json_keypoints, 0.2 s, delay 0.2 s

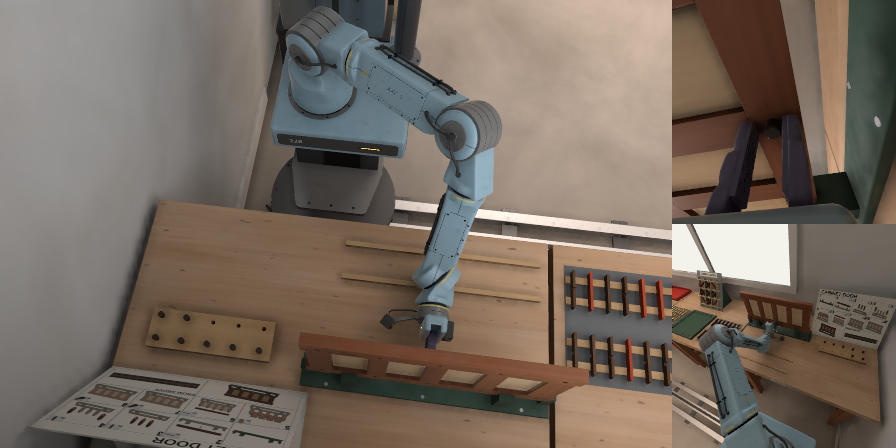R 686 304 75, 100 -1 -2, -2 -1 -100, 22. Base. Camera 940 180 1287, -40 -8 -91, -14 99 -2
{"arm": {"points": [565.9, 305.4, 77.0, 686.3, 304.0, 95.3, 685.4, 303.7, 53.8]}, "base": [0.0, 0.0, 0.000]}

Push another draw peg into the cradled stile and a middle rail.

{"arm": {"points": [527.7, 294.0, 85.8, 648.7, 288.7, 98.2, 645.9, 288.9, 56.9]}, "base": [0.0, 0.2, 0.000]}
